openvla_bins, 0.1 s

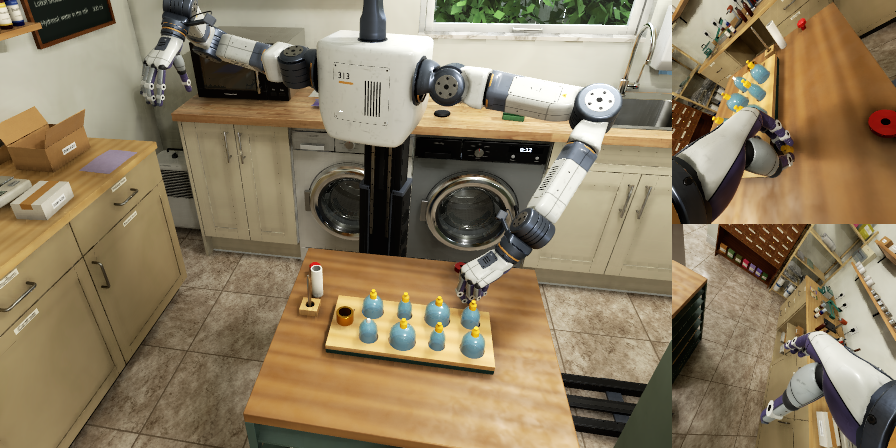R -419 -335 1213, 2 83 55, -42 51 -75, 96, tips 15 -12 123, 21 106 124, 4 106 125, -13 107 122, -28 104 102. L 332 176 1143, 3 83 56, 99 -12 13, 8, tips 15 -35 124, 24 -58 125, 6 -59 125, -10 -40 64, -21 -39 58. Base. Camera 818, -2 -83 -55

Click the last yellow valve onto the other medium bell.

128 128 128 128 128 128 255 128 128 128 128 128 128 128 128 128 128 128 128 128 128 128 125 115 118 128 128 128 0 128 128 128 128 128 128 128 128 128 128 128 127 128 128 128 128 128 128
